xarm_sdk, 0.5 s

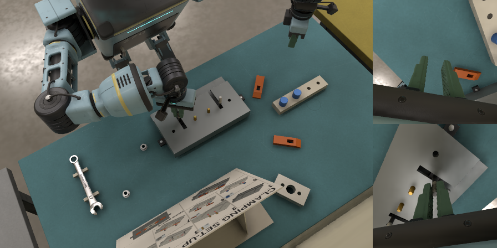R 471 -71 84, 0 0 -100, -68 -74 0, 8. L 460 373 131, 0 0 -100, 71 -70 0, 24. Base. Camera 928 -245 1002, -40 17 -90, 51 86 -6
right.set_servo_cartesian([470.6, -70.5, 84.3, -179.9, -0.2, -42.5])
right.set_gripper_position(64)
left.set_servo_cartesian([460.5, 372.5, 131.0, 179.8, -0.2, 45.2])
left.set_gripper_position(184)
base.move(0.0, 0.0, 0.0)

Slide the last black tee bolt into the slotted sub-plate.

right.set_servo_cartesian([496.3, -70.8, 84.3, -179.7, -0.3, -42.4])
right.set_gripper_position(43)
left.set_servo_cartesian([460.4, 372.4, 130.7, 179.9, -0.1, 45.1])
base.move(-0.1, 0.1, 0.0)
